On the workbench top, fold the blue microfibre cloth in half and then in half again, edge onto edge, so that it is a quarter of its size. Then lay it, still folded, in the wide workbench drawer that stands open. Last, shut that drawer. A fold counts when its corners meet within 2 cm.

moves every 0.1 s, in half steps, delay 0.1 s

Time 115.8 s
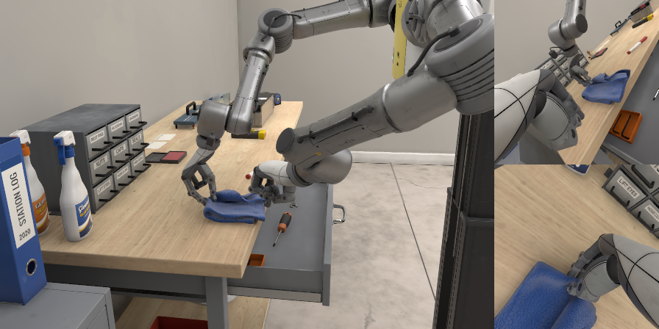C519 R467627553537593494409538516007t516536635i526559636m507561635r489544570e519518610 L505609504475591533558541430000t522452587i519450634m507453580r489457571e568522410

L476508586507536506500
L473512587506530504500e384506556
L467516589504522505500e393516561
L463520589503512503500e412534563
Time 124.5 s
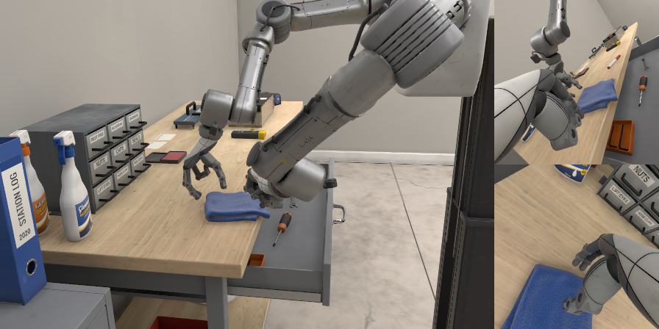C519 R471618552534594494407534516061t512512634i526590636m507590636r489544571e518508614 L503611503480588542538547420000t523452587i519448635m507453580r489457571e553513415

R592484495503498520500e499486530
R592494494503496526500e500514530
R581498493503494531500
R568500494504492533500e503542514
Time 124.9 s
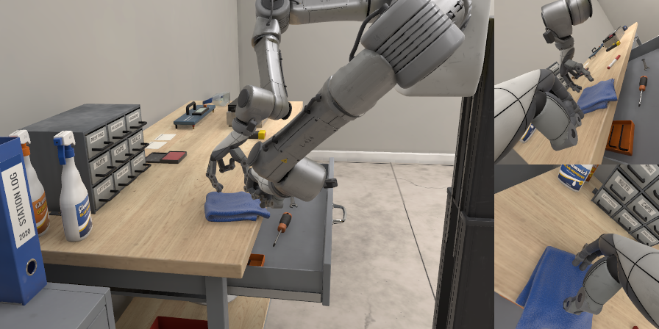C519 R488616551515599497402515514061t512512634i526590636m507590636r489544571e518507619 L504610503480588542538547420000t523452587i519448635m507453580r489457571e553513415

R555500494503490535500e506564515
R550502496503490537500e510580522
R548504497503490537500e515592518
R548506497503490537500e521598516
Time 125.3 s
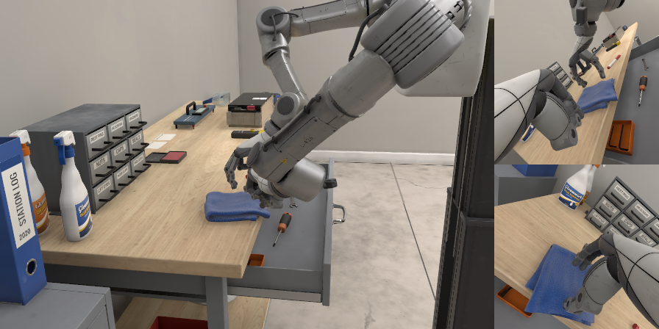C519 R499615550485599499401485506061t512512634i526590636m507590636r489544571e520522624 L503610503480588542538547420000t523452587i519448635m507453580r489457571e553513415

R548508497503492537500e527602509
R547512495503492537500e534604505
R547518495501492538500e541606502
R546524498501492538500e547606500
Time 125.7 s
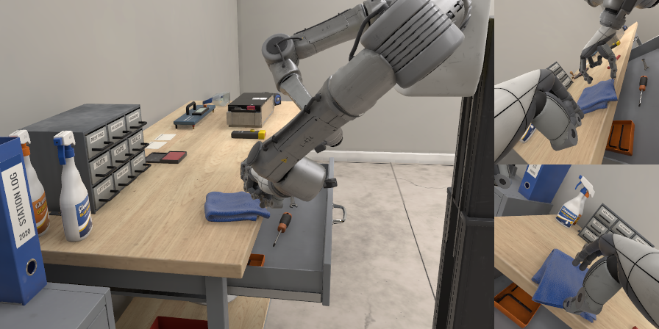C519 R506617549463593499407463500061t512512634i526590636m507590636r489544571e526543625 L503610503480588542538547420000t523452587i519448635m507453580r489457571e553513415

R546530498502494540500e554606497
R547536495500494540500e562604494
R545542496499494539500e568600494
R544544497499494539500e570592493
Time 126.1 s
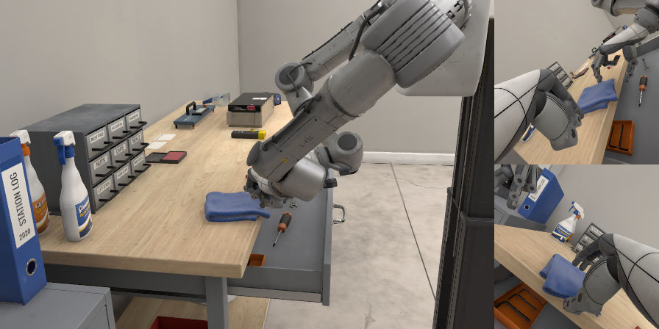C519 R514623547439579496421439496061t512512634i526590636m507590636r489544571e538564625 L503610503480588542538547420000t523452587i519448635m507453580r489457571e553513415

R533542498500496534500e564578495
R525538499499498526500e555562494
R515532501499498520500e545546494
R510528503498498518500e536532493
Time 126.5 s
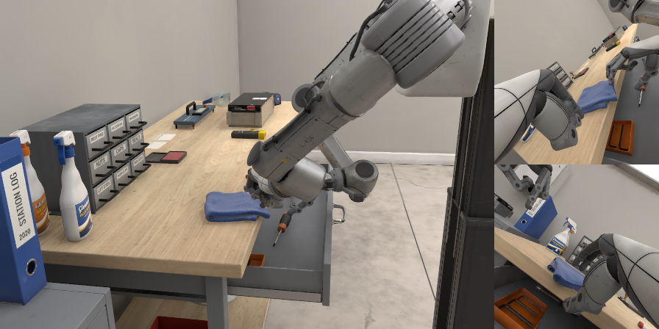C519 R519630547424565495435424495061t512512634i526590636m507590636r489544571e550577624 L503610503480588542538547420000t523452587i519448635m507453580r489457571e553513415

R505518502e521518494
hold
R503498501500500500500
hold
R500500500
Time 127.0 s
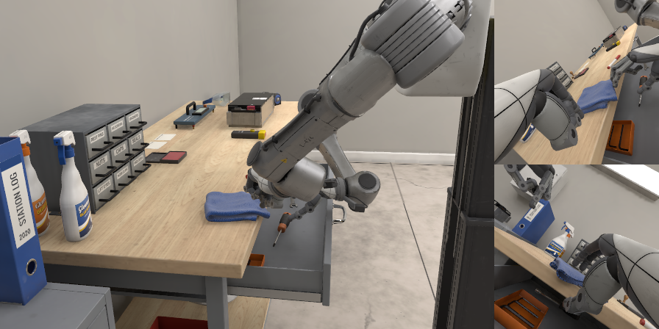C519 R519633547421561494439421495061t512512634i526590636m507590636r489544571e553579623 L503610503480588542538547420000t523452587i519448635m507453580r489457571e553513415

R487504499e507506502
R473510495e513512506
R458512496e513512506
R452508497e510508505
